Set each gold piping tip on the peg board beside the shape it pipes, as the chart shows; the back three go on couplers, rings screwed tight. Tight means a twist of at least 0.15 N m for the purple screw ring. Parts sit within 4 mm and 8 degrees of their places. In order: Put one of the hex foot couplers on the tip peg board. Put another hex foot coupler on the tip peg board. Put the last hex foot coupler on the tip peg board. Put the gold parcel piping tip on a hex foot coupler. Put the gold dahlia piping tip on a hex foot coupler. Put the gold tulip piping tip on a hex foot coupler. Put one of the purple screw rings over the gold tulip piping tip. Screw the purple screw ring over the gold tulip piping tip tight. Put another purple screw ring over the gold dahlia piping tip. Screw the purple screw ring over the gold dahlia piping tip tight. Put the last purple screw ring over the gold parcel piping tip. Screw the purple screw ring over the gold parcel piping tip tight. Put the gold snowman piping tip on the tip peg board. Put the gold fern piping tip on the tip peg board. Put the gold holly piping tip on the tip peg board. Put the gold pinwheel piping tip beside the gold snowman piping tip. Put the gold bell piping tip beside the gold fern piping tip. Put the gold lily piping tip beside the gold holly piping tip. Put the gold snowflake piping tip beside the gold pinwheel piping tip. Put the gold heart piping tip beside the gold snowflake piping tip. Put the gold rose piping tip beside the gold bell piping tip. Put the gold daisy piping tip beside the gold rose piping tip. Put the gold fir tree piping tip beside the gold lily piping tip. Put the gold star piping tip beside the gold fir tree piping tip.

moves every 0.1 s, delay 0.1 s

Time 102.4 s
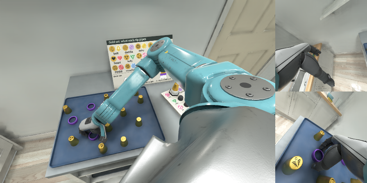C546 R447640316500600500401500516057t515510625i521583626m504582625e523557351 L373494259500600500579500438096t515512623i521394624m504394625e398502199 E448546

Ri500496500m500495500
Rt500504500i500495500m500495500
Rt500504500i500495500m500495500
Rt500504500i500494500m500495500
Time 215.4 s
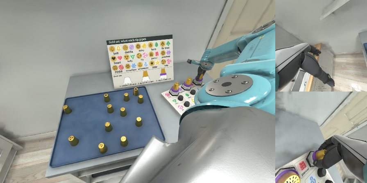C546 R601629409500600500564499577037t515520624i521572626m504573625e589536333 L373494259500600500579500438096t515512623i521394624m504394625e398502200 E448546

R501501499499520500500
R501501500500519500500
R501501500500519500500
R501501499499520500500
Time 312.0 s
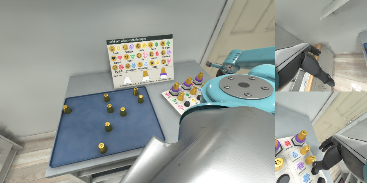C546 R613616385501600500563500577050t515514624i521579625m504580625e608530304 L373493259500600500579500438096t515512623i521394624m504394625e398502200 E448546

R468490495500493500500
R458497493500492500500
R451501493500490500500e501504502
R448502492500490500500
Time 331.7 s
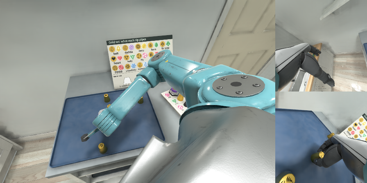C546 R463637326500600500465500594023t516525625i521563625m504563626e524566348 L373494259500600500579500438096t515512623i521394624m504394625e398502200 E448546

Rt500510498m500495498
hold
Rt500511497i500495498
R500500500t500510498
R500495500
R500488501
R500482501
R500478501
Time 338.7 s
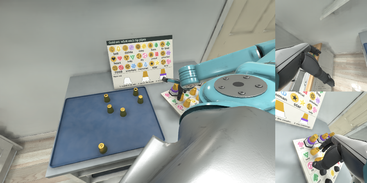C546 R552620363500600500551500586050t515514625i521579625m504579626e597534324 L373494259500600500579500438096t515512623i521394624m504394625e398503200 E448546

R449501500500487500500
R449501499500487500500
R449501499500487500500
R449501497500487501500
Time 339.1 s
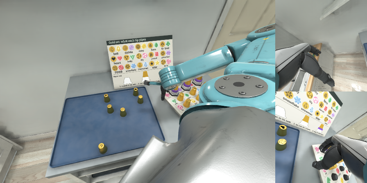C546 R533620363501600500536500593050t515514625i521579625m504579626e588539334 L373494259500600500579500438096t515512623i521394624m504394625e398503200 E448546

R449500496500487501500
R449501495500486500500
R448503495500486500500
R448504494500487500500
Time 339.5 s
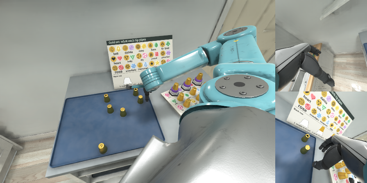C546 R508620361501600500514500599050t515514625i521579625m504579626e570547346 L373494259500600500579500438096t515512623i521394624m504394625e398503200 E448546

R448503493500487500500e459510516
R448502492500487501500
R448501491500487501500
R450502491500487500500
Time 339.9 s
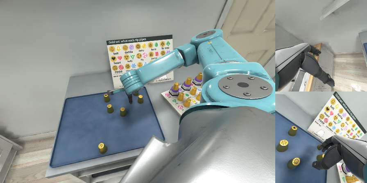C546 R486621358500600500495500600050t515514625i521579625m504579626e552550352 L373494259500600500579500438096t515512623i521394624m504394625e398502200 E448546

R453502491500488500500
R460504492500490501500
R468506494500492501500e474503500
R477510496500494501500
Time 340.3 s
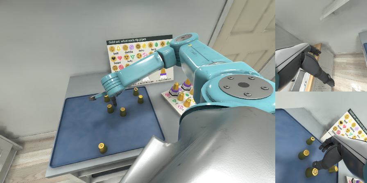C546 R467623355500600500479500598050t515514625i521579625m504579626e538553353 L373494259500600500579500438096t515512623i521394624m504394625e398502200 E448546

R484514498500495500500
R492520499
R497522500
R500520500
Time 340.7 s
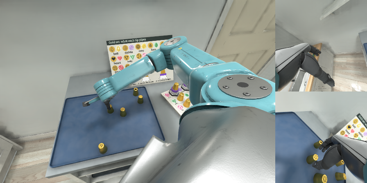C546 R461630354501600500473500596050t515514625i521579625m504579626e533557352 L373494259500600500579500438096t515512623i521394624m504394625e398503200 E448546

R500515500
R501512500
R501510500
R500506500
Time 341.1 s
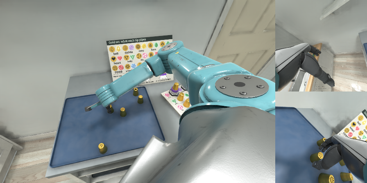C546 R461636354501600500473500596050t515514625i521579625m504579626e532560351 L373494259500600500579500438096t515512623i521394624m504394625e398503200 E448546

R500502500
hold
hold
Rt500506500i500495500m500495500
hold
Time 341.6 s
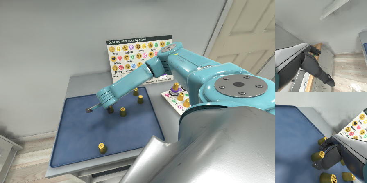C546 R461637354500600500473500596048t515515625i521578625m504578626e532560351 L373494259500600500579500438096t515512623i521394624m504394625e398503200 E448546

Rt500506500i500495500m500494500
Rt500505500i500495500m500494500
Rt500504500i500495500m500494500
Rt500504500i500496500m500494500
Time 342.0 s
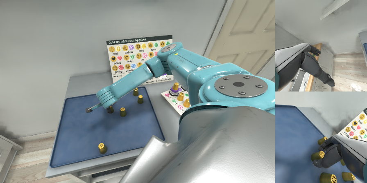C546 R461637354500600500473500596035t515521625i521572625m504572626e532560351 L373494259500600500579500438096t515512623i521394624m504394625e398503200 E448546

Rt500505500i500496500m500494500
Rt500505500i500496500m500494500
Rt500505500i500496500m500494500
Rt500500499i500495500m500499499
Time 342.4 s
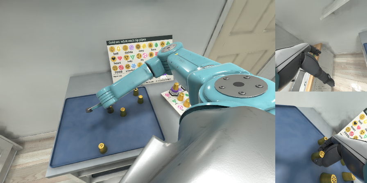C546 R461637354500600500473500596025t516526625i521567625m504565626e532560351 L373494259500600500579500438096t515512623i521394624m504394625e398503200 E448546

Ri500495500
Rt500503499i500499500m500497499
Rt500509498i500499499m500496499
Rt500513498i500497499m500495499
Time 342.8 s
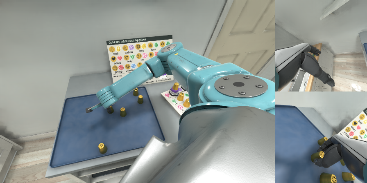C546 R461637354500600500473500596024t516525624i521565625m504564625e532560351 L373494259500600500579500438096t515512623i521394624m504394625e398503200 E448546

Rt500511498
hold
R500495500i499495498
R500490501
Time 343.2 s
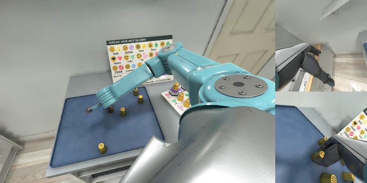C546 R461637354500600500473500596022t516527624i521565626m503564626e532560351 L373494259500600500579500438096t515512623i521394624m504394625e398503200 E448546

R500483501e502489503
R501478501
R504476501500501500500t500510498i500495499m501495498
R509477501500502500500
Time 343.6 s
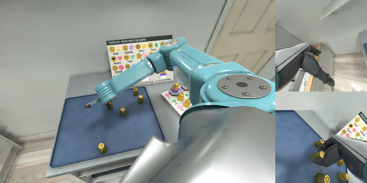C546 R461629354500600500474500596022t516527624i521565625m503564626e533557352 L373494259500600500579500438096t515512623i521394624m504394625e398503200 E448546

R520482502500504500500m501494498
R530487503500506500500t500511498
R540493505500507500500
R547496506500508500500
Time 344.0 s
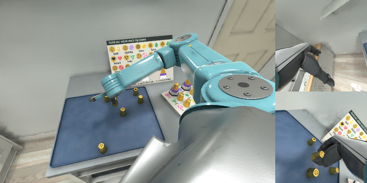C546 R471622355500600500480500598022t516527625i521565625m504564626e541553353 L373494259500600500579500438096t515512623i521394624m504394625e398503200 E448546

R550497507500510500500i500494499
R550496507500510499500t500512497
R550497507499509499500
R550497507499509500500i499494498
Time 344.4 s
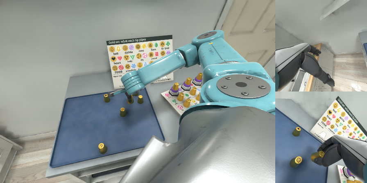C546 R495620358500600500495500600022t516527625i522565625m504564626e564548348 L373494259500600500579500438096t515512623i521394624m504394625e398503200 E448546

R550497508500510500500
R549497509500510499500m500493497
R549497509500510499500
R549497508500509500500e538486473
